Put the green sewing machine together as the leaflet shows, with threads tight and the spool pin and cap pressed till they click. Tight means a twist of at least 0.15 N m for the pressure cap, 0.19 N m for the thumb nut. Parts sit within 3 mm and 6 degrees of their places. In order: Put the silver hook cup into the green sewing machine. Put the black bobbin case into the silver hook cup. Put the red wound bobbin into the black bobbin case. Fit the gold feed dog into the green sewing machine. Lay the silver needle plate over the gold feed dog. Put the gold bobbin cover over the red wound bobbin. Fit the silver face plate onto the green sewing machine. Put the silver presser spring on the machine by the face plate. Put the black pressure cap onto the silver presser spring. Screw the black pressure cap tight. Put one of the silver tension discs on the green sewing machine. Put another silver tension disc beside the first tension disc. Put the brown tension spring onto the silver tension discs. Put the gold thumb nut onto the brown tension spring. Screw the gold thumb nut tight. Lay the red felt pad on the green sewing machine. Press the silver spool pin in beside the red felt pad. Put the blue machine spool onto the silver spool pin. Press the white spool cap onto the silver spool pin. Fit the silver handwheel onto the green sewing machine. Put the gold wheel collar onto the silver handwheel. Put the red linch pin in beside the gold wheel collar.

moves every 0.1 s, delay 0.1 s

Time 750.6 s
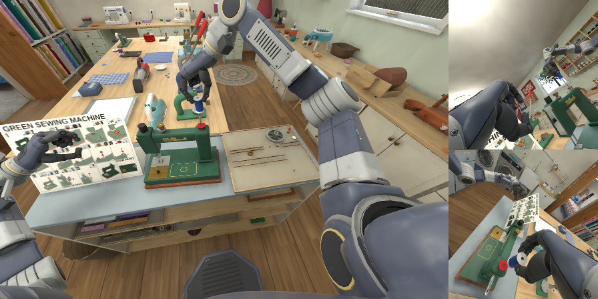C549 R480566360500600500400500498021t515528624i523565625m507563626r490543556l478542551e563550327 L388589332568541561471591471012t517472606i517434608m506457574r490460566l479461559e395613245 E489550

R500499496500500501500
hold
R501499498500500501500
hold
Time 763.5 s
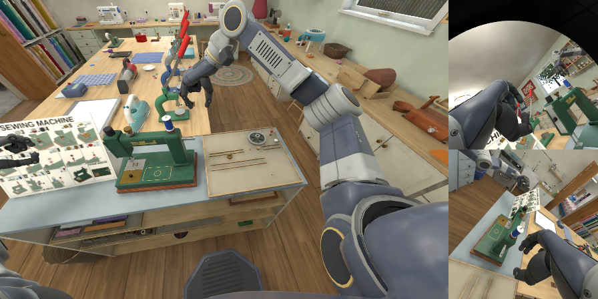C549 R481571360499600501400499500034t515522625i524571626m507571626r490540566l478540559e567554327 L358588326568541561471591471012t517472606i517434608m506457574r490460566l479461559e380584256 E489550

R529512508500507500500t501513497i499493499m499493498r500500498l501500498
R535515509500508500500t500504499i500497499m500497499r499500500l501500500e526510492
R540518511499510500500t501509498i499494499m500495499r500500498l501500498e529511489
R543521512499511500500t499494502i501503501m500503501r500500501l500499501e529514487
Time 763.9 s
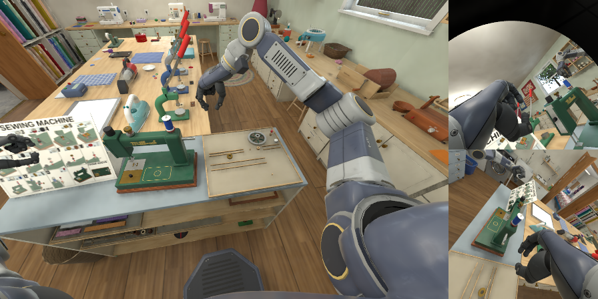C549 R493576364499600501401499510018t516531623i523565625m506565624r490540565l479540558e577558324 L358588326568541561471591471012t517472606i517434608m506457574r490460566l479461559e380584256 E489550

R543523512500511500500m500503501e528516486 Le500496503
R543523510500510499500e527515484
R543522510499510499500e524514484
R543519511499511500500e521513484
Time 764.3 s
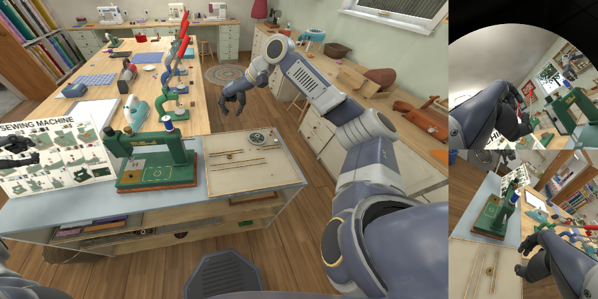C549 R511586369500600501404499527026t515526625i524567626m506568625r490540566l479539559e590565317 L358588326568541561471591471012t517472606i517434608m506457574r490460566l479461559e380584256 E489550

R543521511500511500500e519514484
R543525511500510499500e517514483
R542528514500509499500e513515485 Le500498501
R540529516500508500500e509515488
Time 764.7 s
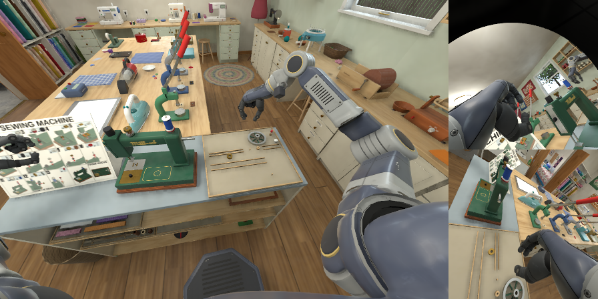C549 R532598375500600500410500543027t514526625i524568626m506568625r490540566l479539559e600573308 L358588326568541561471591471012t517472606i517434608m506457574r490460566l479461559e380584257 E489550

R536531516500506500500e505515491
R533531516500505500500e502513494
R534531517500506500500e500512495
R536531517500506500500e499511497
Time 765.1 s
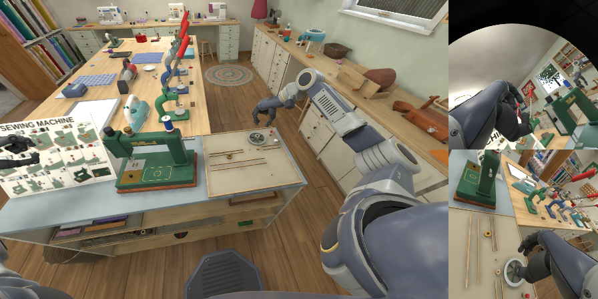C549 R545610382500600499414500551027t514526625i524568626m506568625r490540566l479539559e602578304 L358588326568541561471591471012t517472606i517434608m506457574r490460566l479461559e380584256 E489550

R537531517501505499500
R536531517501505499500
R534530517500506500500
R531532515500506500500
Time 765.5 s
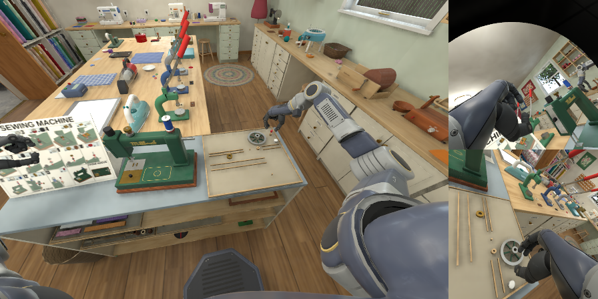C549 R563625391500600499419500559027t514526625i524568626m506568625r490540566l479539559e600584304 L358588326568541561471591471012t517472606i517434608m506457574r490460566l479461559e380584256 E489550

R523533510
R514533504501502500500
R507528500e494508501
R502523499e495505502
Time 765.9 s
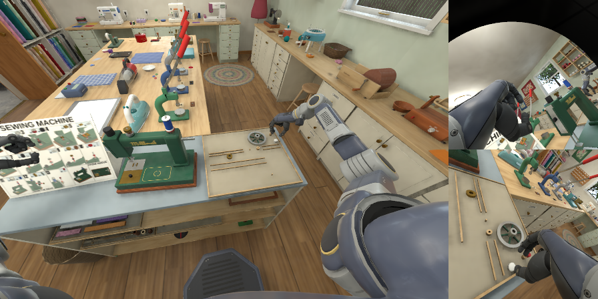C549 R571638395500600499422500563027t514526625i524568626m506568625r490540566l479539559e597587305 L358588326568541561471591471012t517472606i517434608m506457574r490460566l479461559e380584256 E489550

R500515498
R500509498
R500503498
hold
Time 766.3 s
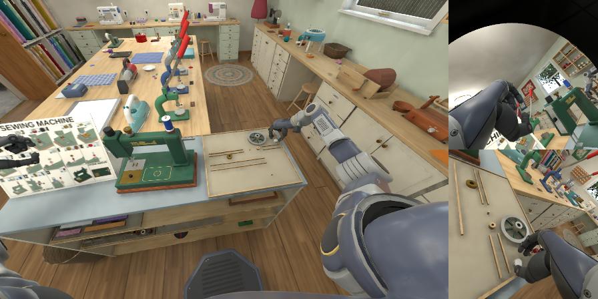C549 R572646395500600499422500563027t514526625i524568626m506568625r490540566l479539559e596590304 L358588326568541561471591471012t517472606i517434608m506457574r490460566l479461559e380584256 E489550

R501499499
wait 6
R500499499
hold
hold
R502501499
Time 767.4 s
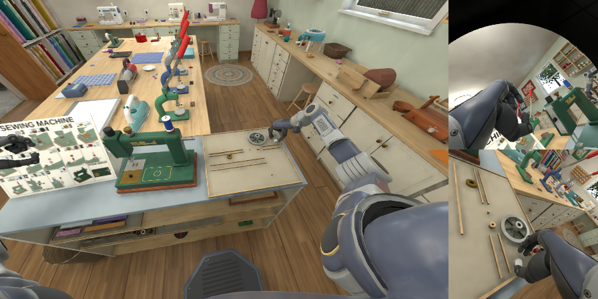C549 R572646395500600500422500563027t514526625i524568626m506568625r490540566l479539559e596590304 L358588326568541561471591471012t517472606i517434608m506457574r490460566l479461559e380584256 E489550

R504502500
R504503500
R502504500
R500504499
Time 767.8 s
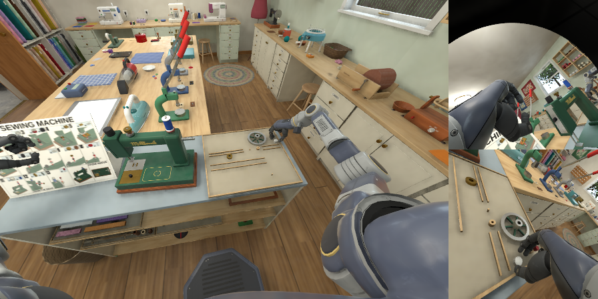C549 R573648395500600500422500563027t514526625i524568626m506568625r490540566l479539559e595590305 L358588326568541561471591471012t517472606i517434608m506457574r490460566l479461559e380584256 E489550

R500504498
hold
R501501498
hold
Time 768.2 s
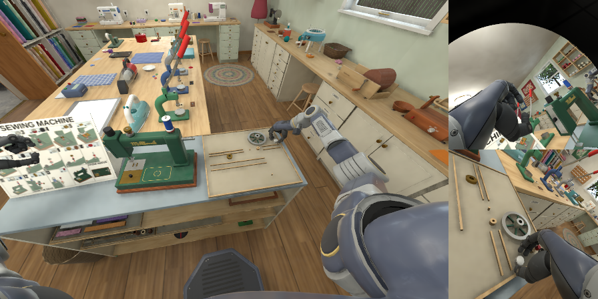C549 R573649395500600500422500563027t515526625i524568626m506568625r490540566l479539559e595591305 L358588326568541561471591471012t517472606i517434608m506457574r490460566l479461559e380584256 E489550

hold
R500500499
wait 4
R501500499
R501501499
hold
hold
Rt500500499
hold
hold
Rt500499500
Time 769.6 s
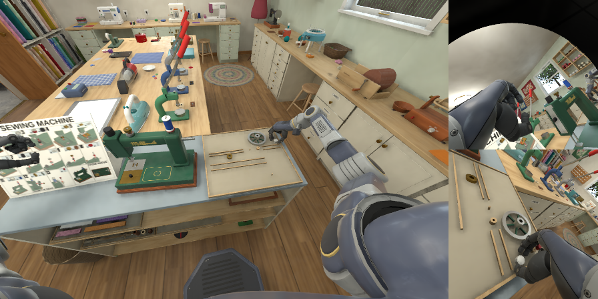C549 R573650395500600500422500563026t515526624i524568626m506568625r490540566l479539559e595591305 L358588326568541561471591471012t517472606i517434608m506457574r490460566l479461559e380584256 E489550

hold
Rt500499501
hold
hold
R501500499
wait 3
Rt499498500
R501500499
hold
hold
Rt499504500i500493499m500495500
Rt499505500
Rm500495500
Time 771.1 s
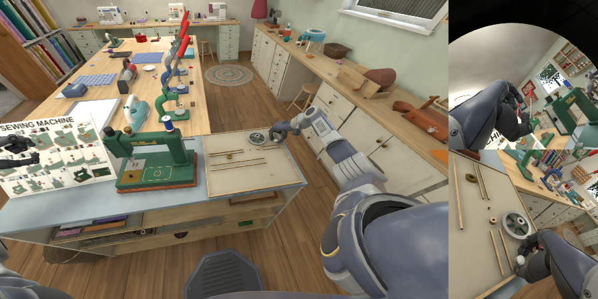C549 R573650395500600500422500563022t515528624i524564625m506566625r490540566l479539559e595591305 L358588326568541561471591471012t517472606i517434608m506457574r490460566l479461559e380584256 E489550

Rt500505500i500495500m500495500
Rt500499500i500501500m500495500
Rt500502500i499500500m500499500
Rt501507498i499499499m500499499r500500499l500501499
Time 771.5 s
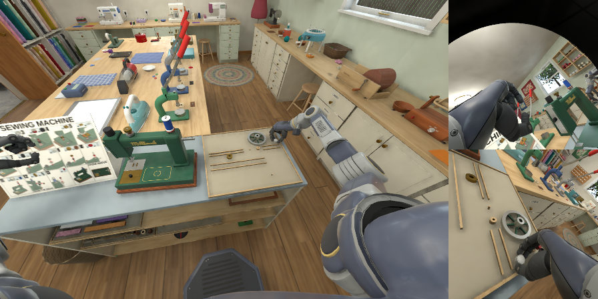C549 R573650395500600500422500563017t515529625i524561625m506561626r490540566l479539559e595591305 L358588326568541561471591471012t517472606i517434608m506457574r490460566l479461559e380584256 E489550

Rt501511497i499496499m500498498r500500497l501500497
Rt500508498i500497499
Ri499496499m500496498r500500497l501500497
Ri499495499r500500497l500500497
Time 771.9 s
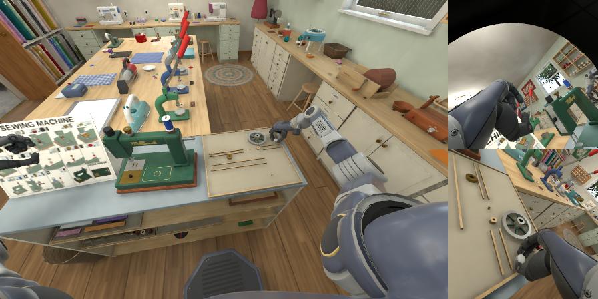C549 R573650395500600500422500563015t515532624i524561625m506562625r490540563l479539556e595591305 L358588326568541561471591471012t517472606i517434608m506457574r490460566l479461559e380584256 E489550

Rt500507498
Rr500500497l500501498
Rt501508498m500496499r500501497l501501498
hold
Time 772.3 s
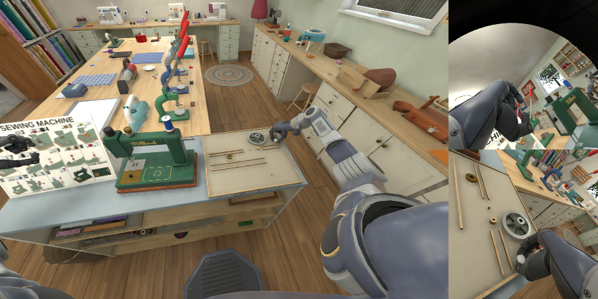C549 R573650395500600500422500563015t515531624i524561625m506562625r490540560l479540554e595591305 L358588326568541561471591471012t517472606i517434608m506457574r490460566l479461559e380584256 E489550

Rr500501498l500501498
Rt501509498
R501498499r499501498
R501497499l500501499
